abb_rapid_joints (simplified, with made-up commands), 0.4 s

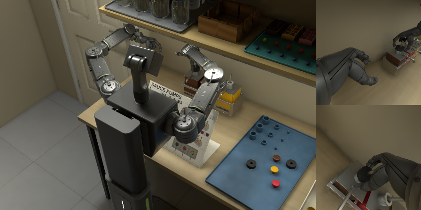R joints 99 -3 -97 62 68 -69 63, 624 110 201, 0 -1 -100, 99 13 0, 53, tips 13 6 104, 20 72 105, 5 72 105, -8 34 55, -18 34 49. L joints 98 66 -98 67 139 -63 -11, 580 360 243, -16 -62 -76, -97 26 0, 49, tips 13 -8 104, 20 -70 106, 5 -70 106, -8 -34 55, -18 -33 50. Torso joints 734. Base. Camera -767 -805 1391, 56 50 -66, 62 -78 -6
T_ROB_R: MoveAbsJ [98.6,-2.9,-97.0,61.7,68.2,-68.6,63.4], v10, fine, tool0;
T_ROB_R: g_MoveTo 53.4;
T_ROB_R: Set_thumb [12.5,6.1,104.3];
T_ROB_R: Set_index [20.3,72.0,105.1];
T_ROB_R: Set_middle [5.3,72.3,104.9];
T_ROB_R: Set_ring [-8.5,33.8,54.9];
T_ROB_R: Set_little [-18.4,33.8,48.7];
T_ROB_L: MoveAbsJ [98.5,65.6,-97.5,67.2,139.0,-63.0,-10.6], v10, fine, tool0;
T_ROB_L: g_MoveTo 49.0;
T_ROB_L: Set_thumb [12.6,-8.4,104.5];
T_ROB_L: Set_index [20.3,-69.7,105.7];
T_ROB_L: Set_middle [5.3,-70.2,105.5];
T_ROB_L: Set_ring [-8.2,-33.9,55.5];
T_ROB_L: Set_little [-17.8,-32.6,49.9];
Set_torso [734.5];
Set_base [0.0,0.0,0.0];

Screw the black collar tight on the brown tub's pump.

T_ROB_R: MoveAbsJ [90.5,2.4,-83.4,55.8,87.2,-58.5,-1.5], v150, fine, tool0;
T_ROB_R: g_MoveTo 54.1;
T_ROB_R: Set_thumb [12.6,6.2,104.4];
T_ROB_R: Set_index [20.3,72.1,105.1];
T_ROB_R: Set_middle [5.3,72.5,104.9];
T_ROB_R: Set_ring [-8.5,34.0,54.5];
T_ROB_R: Set_little [-17.9,33.3,49.8];
T_ROB_L: MoveAbsJ [98.3,65.7,-97.5,67.1,139.1,-63.0,-10.9], v10, fine, tool0;
T_ROB_L: g_MoveTo 48.8;
T_ROB_L: Set_thumb [12.9,-7.7,104.5];
T_ROB_L: Set_index [20.3,-69.5,105.7];
T_ROB_L: Set_middle [5.2,-70.3,105.5];
T_ROB_L: Set_little [-17.5,-32.5,49.8];
Set_torso [735.5];
Set_base [-0.1,0.0,0.0];
